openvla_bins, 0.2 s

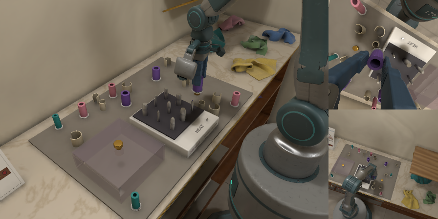R 123 -105 980, 1 75 66, -44 60 -67, 37. Camera 727, 1 -76 -65

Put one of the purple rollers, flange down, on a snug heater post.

110 141 98 128 129 129 0
